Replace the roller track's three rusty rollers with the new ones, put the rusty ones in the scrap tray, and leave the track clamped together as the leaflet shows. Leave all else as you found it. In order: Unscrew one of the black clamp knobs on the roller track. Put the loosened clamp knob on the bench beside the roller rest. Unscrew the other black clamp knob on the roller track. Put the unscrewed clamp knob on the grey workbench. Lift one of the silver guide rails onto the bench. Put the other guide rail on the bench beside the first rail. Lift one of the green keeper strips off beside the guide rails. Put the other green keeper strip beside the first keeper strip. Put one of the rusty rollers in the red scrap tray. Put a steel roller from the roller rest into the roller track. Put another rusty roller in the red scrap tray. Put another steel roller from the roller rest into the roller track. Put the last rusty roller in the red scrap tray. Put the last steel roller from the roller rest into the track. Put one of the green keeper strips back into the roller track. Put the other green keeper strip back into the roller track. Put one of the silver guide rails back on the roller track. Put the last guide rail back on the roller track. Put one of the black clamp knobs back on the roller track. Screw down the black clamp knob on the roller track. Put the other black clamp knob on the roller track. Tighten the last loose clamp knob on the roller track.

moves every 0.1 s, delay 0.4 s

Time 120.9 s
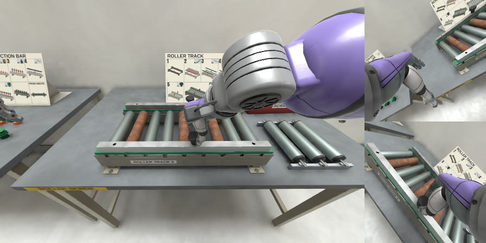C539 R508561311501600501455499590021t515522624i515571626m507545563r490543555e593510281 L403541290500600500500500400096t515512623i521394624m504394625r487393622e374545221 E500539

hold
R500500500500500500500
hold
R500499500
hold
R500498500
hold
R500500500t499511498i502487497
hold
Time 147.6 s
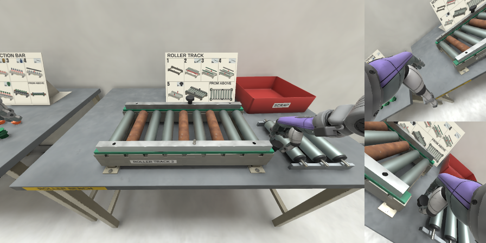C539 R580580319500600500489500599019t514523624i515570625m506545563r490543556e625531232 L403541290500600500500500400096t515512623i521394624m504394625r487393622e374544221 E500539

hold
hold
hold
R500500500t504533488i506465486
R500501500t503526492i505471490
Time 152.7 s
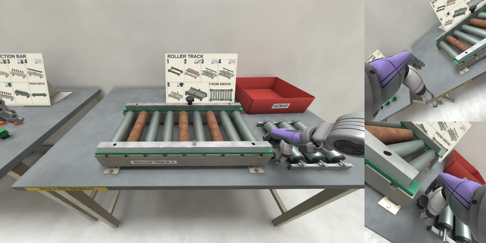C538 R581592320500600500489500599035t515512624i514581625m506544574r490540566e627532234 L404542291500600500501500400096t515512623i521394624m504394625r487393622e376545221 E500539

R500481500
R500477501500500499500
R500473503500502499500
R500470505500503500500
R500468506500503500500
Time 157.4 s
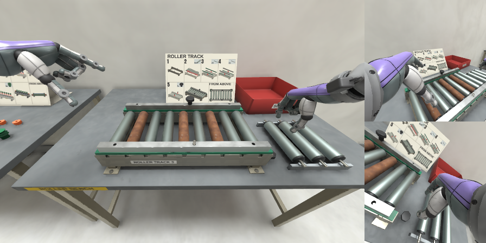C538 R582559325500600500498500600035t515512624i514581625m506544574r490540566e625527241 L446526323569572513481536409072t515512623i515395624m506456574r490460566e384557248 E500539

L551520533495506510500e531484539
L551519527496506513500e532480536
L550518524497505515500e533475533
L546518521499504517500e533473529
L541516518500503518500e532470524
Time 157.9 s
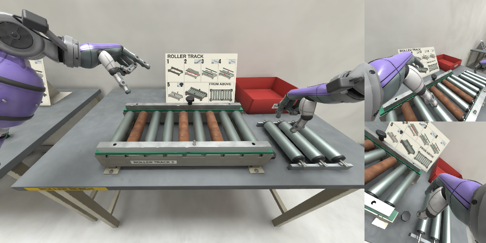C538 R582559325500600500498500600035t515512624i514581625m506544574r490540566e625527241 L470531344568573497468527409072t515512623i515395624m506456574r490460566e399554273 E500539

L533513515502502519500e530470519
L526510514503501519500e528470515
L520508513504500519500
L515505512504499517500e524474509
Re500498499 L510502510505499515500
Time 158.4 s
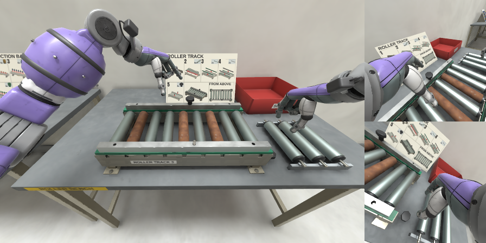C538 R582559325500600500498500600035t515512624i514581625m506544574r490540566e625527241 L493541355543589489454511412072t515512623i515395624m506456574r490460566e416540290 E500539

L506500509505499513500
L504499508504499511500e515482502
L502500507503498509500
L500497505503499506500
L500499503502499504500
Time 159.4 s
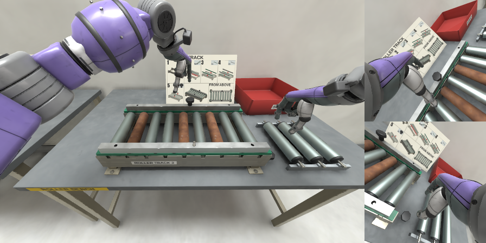C538 R577558325500600500499500600035t515512624i514581625m506544574r490540566e620524239 L497542365500600500453500412072t515512623i515395624m506456574r490460566e432518298 E500539

L505508503t500489501i500516501
L507510504500501500500t500487500i500513500
L510517506t500490500i500505500
L511519508t500489500i500505500
L510516507t500495500i500507500
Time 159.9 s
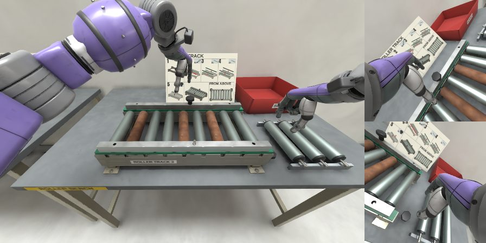C538 R582558325500600500498500600035t515512624i514581625m506544574r490540566e625527241 L502545366500600500454500411059t515506625i515406625m506456574r490460566e437521297 E500539

L508514506t500483499i501520498m500500498r500500498
L506510504t500498500i500501500m500501500r501500500
L504506503r500500501
Lt500505500i499490501m500500501r500500501
hold
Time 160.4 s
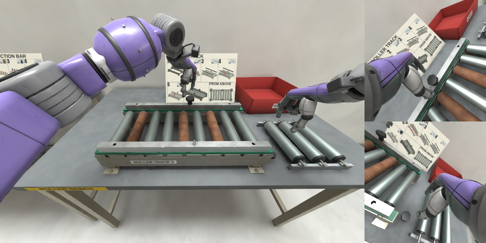C539 R580559324500600500499500600035t515512624i514581625m506544574r490540566e624527240 L506554368500600500453500412038t515491625i515419625m506456574r490460566e441525298 E500539

hold
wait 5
L500501500
L500503500
L500505500
L500507500
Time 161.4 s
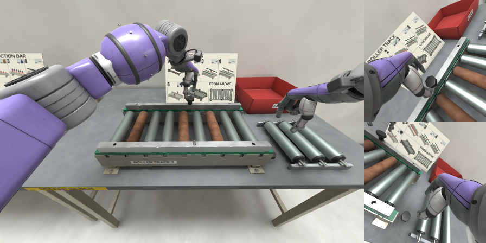C538 R582559325500600500498500600035t515512624i514581625m506544574r490540566e625527241 L508556370500600500453500412036t515488624i515418626m506456574r490460566e444526299 E500539

L500509500
L500510500
L500510501
L500508501500499499500
L500506500
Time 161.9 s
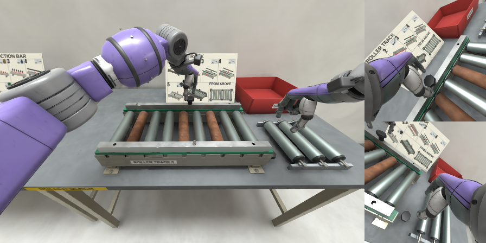C538 R582559325500600500498500600035t515512624i514581625m506544574r490540566e625527241 L508559370500600500453500412036t515488624i515418626m506456574r490460566e444527299 E500539

L500504500
hold
hold
hold
Lt500494500i500505500
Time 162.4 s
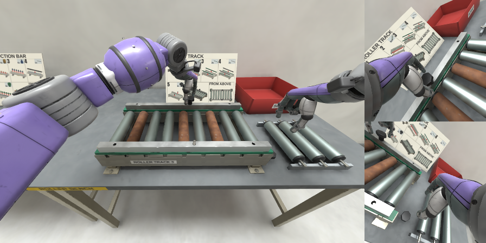C538 R582559325500600500498500600035t515512624i514581625m506544574r490540566e625527241 L508563370501600500454500411036t515488624i515418626m506456574r490460566e443530299 E500539

hold
Li500505500
Lt500496500i500506500
Lt500496500i500506500
Li500506500
Lt500496500i500501500
Lt500496500
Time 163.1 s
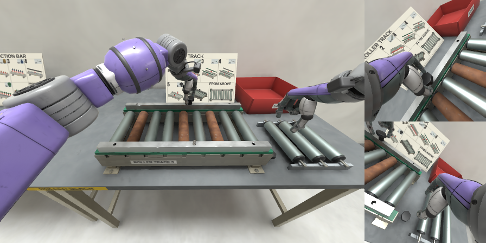C538 R582559325500600500498500600035t515512624i514581625m506544574r490540566e625527241 L508563371501600500454500411029t515483624i515423626m506456574r490460566e443530299 E500539

Lt500496500
Lt500498499i500506499
Lt500494499i501510498m500500498r500500498
Lt500490498i501514497m500500497r500500497
Lm500500497
Li501513497m500500497r500500497
Lt501490498m500500497r500500497
Lm500500497
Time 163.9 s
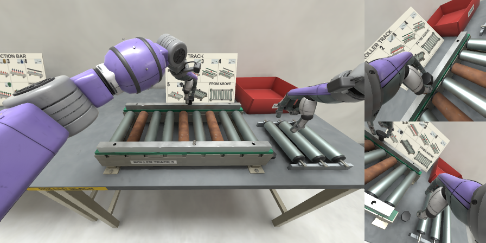C538 R582559325500600500498500600035t515512624i514581625m506544574r490540566e625527241 L508563371501600500454500411021t515478624i515428625m506456573r490460565e443530299 E500539

Lm500500497r500500497
hold
Lm500500497r500499497
hold
Lm500500497r500499498
hold
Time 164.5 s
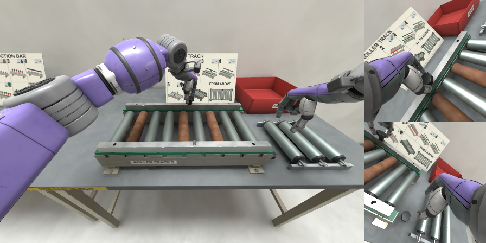C539 R580559324500600500499500600035t515512624i514581625m506544574r490540566e624527240 L507563370501600500454500411020t515478624i514428625m506456567r490460560e442530298 E500539

hold
Lm500499499r500499499
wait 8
L500500500500497500500
L500500500500491500500
L500499500500486500500
L500499500500485500500
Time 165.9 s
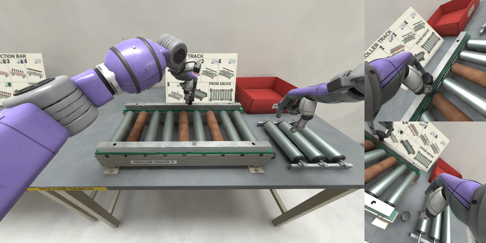C539 R580559324500600500499500600035t515512624i514581625m506544574r490540566e624527240 L507563370501600500454500411021t515478624i514428625m506455563r490457556e442530298 E500539

L500500500500484500500
L500500500500484500500
L500500500500485501500
L500500500500485501500
L500500500500485500500
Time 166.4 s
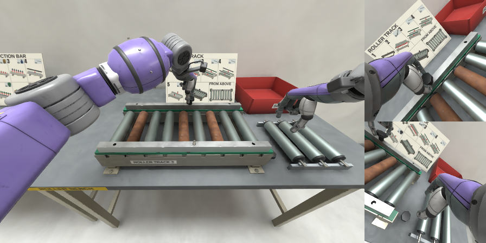C539 R580559324500600500499500600035t515512624i514581625m506544574r490540566e624527240 L507563370501600500470500405021t515478624i515429625m506455563r490457556e443530298 E500539

L500500500500485500500
L500499500500485500500
L500499500500485500500
L500500500500485500500
L500500500500484501500
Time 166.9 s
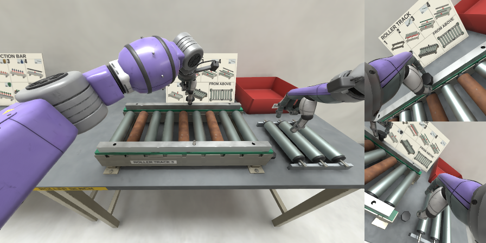C538 R582559325500600500498500600035t515512624i514581625m506544574r490540566e625527241 L508563371501600500499500400021t515478624i515429625m506455563r490457556e449528299 E500539

L500500500500485501500
L500500500500488500500
hold
hold
hold
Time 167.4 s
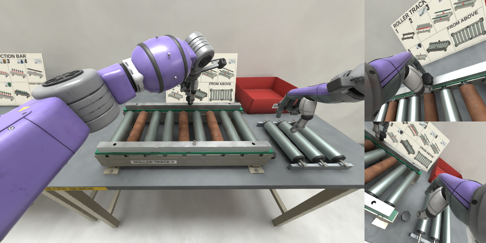C538 R582559325500600500498500600035t515512624i514581625m506544574r490540566e625527241 L509563371501600500528499404021t515479624i515429625m506455563r490457556e457527299 E500539

Lt501494499i501505499
Lt500501500i500501500
Li500499500
Lt500502500i500498500
Lt500502500i500498500
Lt500503500i500497500
Lt500503500i500497500m500500501
Li500497500m500501505r500502505
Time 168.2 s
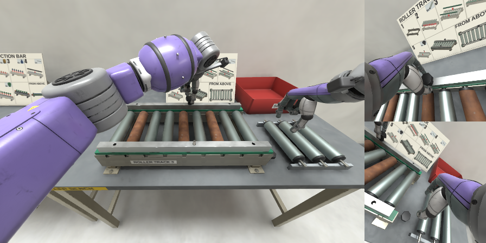C538 R582559325500600500498500600035t515512624i514581625m506544574r490540566e625527241 L509563371501600500538499407024t514481624i515428625m506455563r490457556e460527299 E500539

Lt501501500i500498500m500500506r500501505
Li500498500m500500506r500501505
Lm500500506r500501506
Lm500501505
hold
Lm500500502
hold
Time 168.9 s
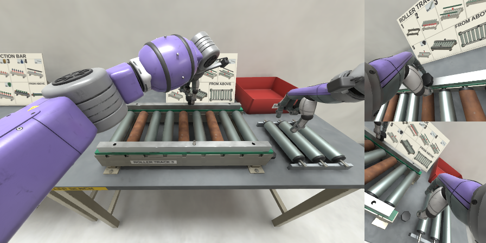C538 R582559325500600500498500600035t515512624i514581625m506544574r490540566e625527241 L508563371501600500538499407029t515484624i515423625m506456569r490459561e460527299 E500539

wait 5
L500500500500507500500
L500500500500519500500
L500500500500528500500
L499500500500530499500
L500500500500530499500
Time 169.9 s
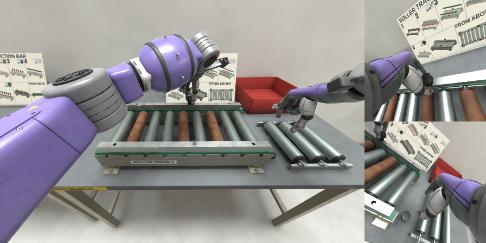C538 R582559325500600500498500600035t515512624i514581625m506544574r490540566e625527241 L509563371501600500538499407030t515484624i515422625m506456574r490460566e460527299 E500539

L500500500500531500500
L500500500500531500500
L499500500500530499500
L499500501500530499500
L500500501500523500500
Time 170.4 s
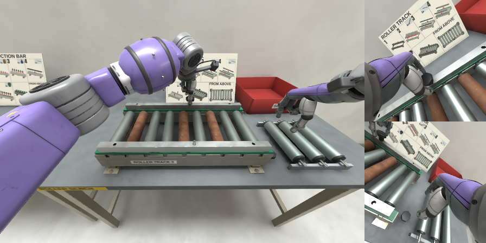C538 R582559325500600500498500600035t515512624i514581625m506544574r490540566e625527241 L509563371501600499491499400030t515484624i515422625m506456574r490460566e448530299 E500539

L500500500500511500500
L500500500500503500500
L500500500
hold
hold
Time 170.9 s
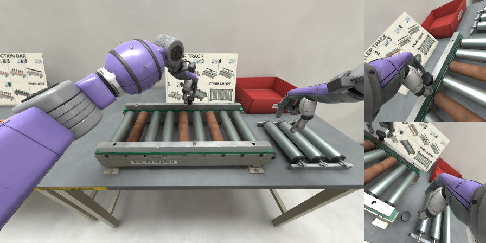C538 R582559325500600500498500600035t515512624i514581625m506544574r490540566e625527241 L508563371500600499441500419030t515484624i515422625m506456574r490460566e445533299 E500539

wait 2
Lt500495500i500505500
hold
Lt500495500
Lt500496500i500504500
Lt500496500i500505500
Lt500501500i500501500
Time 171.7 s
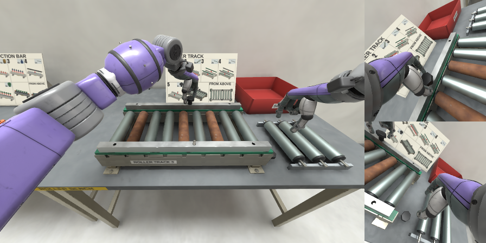C538 R582559325500600500498500600035t515512624i514581625m506544574r490540566e625527241 L508563371500600499439500421029t515483624i515423625m506456574r490460566e445533299 E500539

Lt500496499i501504499m500500499
Lt500492498i501508498m500500497r500500497
Lt501489498i502511498
L500500499m500500497r500500497
Lt501489498i501511498m500500497r500500497
Lm500500497
Lm500500497r500500497
Lm500500497r500499497
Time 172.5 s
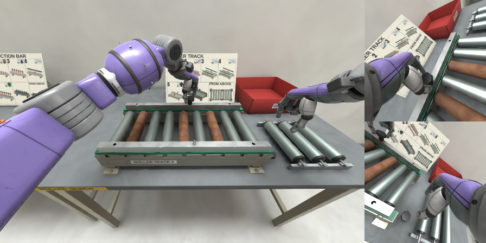C539 R580559324500600500499500600035t515512624i514581625m506544574r490540566e624527240 L507563370500600499439500421021t515478624i515428625m506456571r490460563e443533298 E500539

hold
Lm500500497r500499498
hold
Lm500500497r500499498
hold
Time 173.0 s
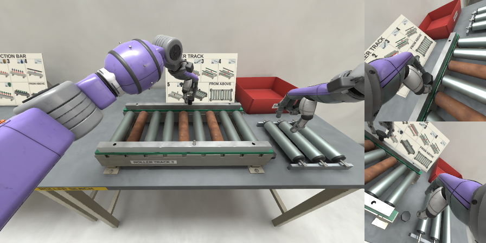C539 R580559324500600500499500600035t515512624i514581625m506544574r490540566e624527240 L507563370500600499439500421020t515477624i515428625m506456567r490459559e443533298 E500539

hold
L500500500m500499499r500499499
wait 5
L500500500500493500500
L500500500500481500500
L500500500500472500500
L500500500500469500500
L500500500500470500500
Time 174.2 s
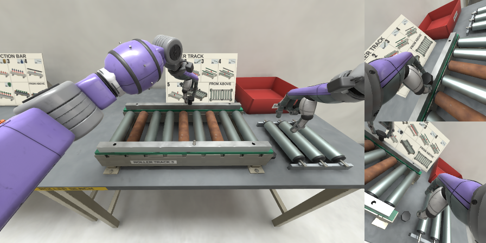C538 R582559325500600500498500600035t515512624i514581625m506544574r490540566e625527241 L508563371500600499439500421021t515477624i515428625m506455562r490457555e444533299 E500539

L500500500500469500500
L501500500500469500500
L501500500500469500500
L500500501500470500500
L500500501500477501500
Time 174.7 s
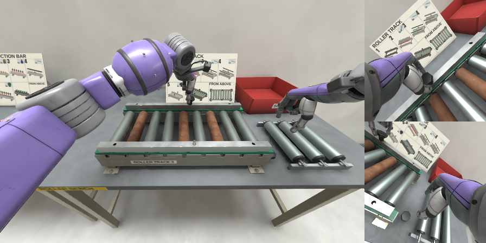C538 R582559325500600500498500600035t515512624i514581625m506544574r490540566e625527241 L508563371501600499482500402021t514477624i515428625m506455562r490457555e447532299 E500539

L500500500500488501500
hold
hold
hold
Lt503488498i501509499
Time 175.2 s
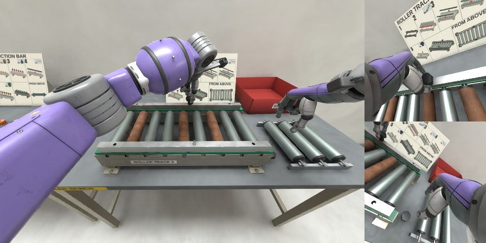C538 R582559325500600500498500600035t515512624i514581625m506544574r490540566e625527241 L508563371501600500535500406021t514478624i515429625m506455562r490457555e460529299 E500539

hold
L500499500
hold
L500499500
hold
L500498500
hold
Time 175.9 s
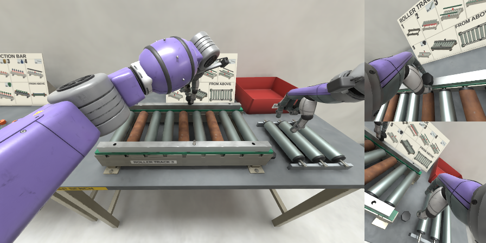C538 R582559325500600500498500600035t515512624i514581625m506544574r490540566e625527241 L508563371501600500538500407021t514478624i515429625m506455562r490457555e460529299 E500539

L500500500
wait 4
Lt504489498i501510498
hold
hold
hold
Lt500489498
hold
hold
